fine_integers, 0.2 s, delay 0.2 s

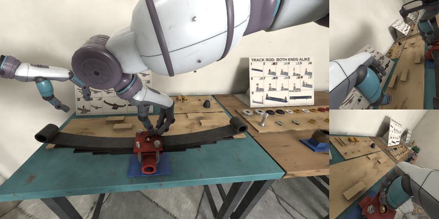R 599 -4 120, 1 1 -100, 35 -94 0, 4, tips 21 42 153, 34 68 155, 8 65 154. L 718 298 170, 17 -20 -97, -63 73 -26, 57, tips 21 -19 153, 30 -97 155, 6 -96 155. Base. Head -4 31. Camera 271 -7 390, 85 -6 -52, -7 -100 0
59916,-353,12050,-30856,-5619,-102,415,2092,4183,15255,3412,6797,15484,788,6479,15352,71835,29775,16973,-10519,28376,-3766,5699,2132,-1902,15286,2987,-9673,15477,584,-9610,15472,0,0,0,-696,5418

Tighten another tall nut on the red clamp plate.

59924,-241,12043,-30914,-5650,-60,477,2117,4103,15236,3444,6864,15421,750,6553,15411,71845,29801,16947,-10520,28377,-3775,5667,2129,-1928,15284,2984,-9662,15476,583,-9604,15473,-7,-15,-2,-691,5419
